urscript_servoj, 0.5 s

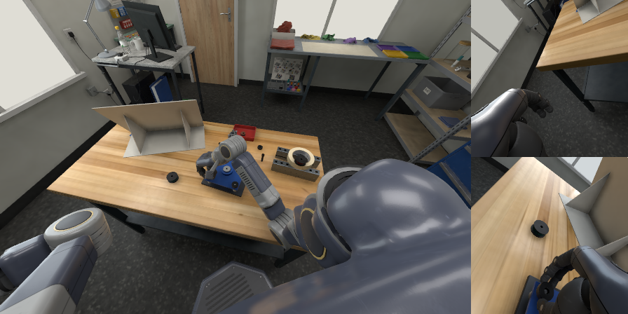R joints 24 20 -31 102 25 -84 -20, 490 -128 865, -1 0 -100, 84 55 -1, 20, tips 14 27 124, 24 62 125, 7 63 126, -10 41 57, -22 40 52. L joints 3 63 77 101 -26 -107 -85, 410 471 944, 0 0 -100, -100 -1 0, 73, tips 15 -3 125, 24 -91 126, 6 -91 126, -10 -40 66, -21 -39 60. Torso joints 580. Base. Head -30 50. Camera 101 -38 1438, 56 -32 -76, -50 -87 0
servoj([0.4211, 0.3466, -0.5382, 1.7794, 0.4361, -1.4717, -0.3406]) # right
rq_move(201) # right
set_thumb([0.014, 0.027, 0.124]) # right
set_index([0.024, 0.062, 0.125]) # right
set_middle([0.007, 0.063, 0.126]) # right
set_ring([-0.010, 0.041, 0.057]) # right
set_little([-0.022, 0.040, 0.052]) # right
servoj([0.0494, 1.0969, 1.3469, 1.7583, -0.4517, -1.8616, -1.4834]) # left
rq_move(62) # left
set_thumb([0.015, -0.003, 0.125]) # left
set_index([0.024, -0.091, 0.126]) # left
set_middle([0.006, -0.091, 0.126]) # left
set_ring([-0.010, -0.040, 0.066]) # left
set_little([-0.021, -0.039, 0.060]) # left
set_torso([0.580])
set_base([0.000, 0.000, 0.0000])
set_head([-0.5183, 0.8664])

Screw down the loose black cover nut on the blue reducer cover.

servoj([0.0832, 0.3820, -0.5979, 1.7499, -0.3467, -1.7313, 0.9497]) # right
rq_move(240) # right
set_thumb([0.018, 0.044, 0.119]) # right
set_index([0.023, 0.054, 0.123]) # right
set_middle([0.006, 0.053, 0.122]) # right
set_ring([-0.011, 0.042, 0.056]) # right
set_little([-0.022, 0.042, 0.051]) # right
servoj([0.0496, 1.0979, 1.3460, 1.7574, -0.4525, -1.8616, -1.4825]) # left
rq_move(61) # left
set_thumb([0.015, -0.002, 0.125]) # left
set_ring([-0.010, -0.041, 0.066]) # left
set_base([0.000, 0.000, -0.0004])
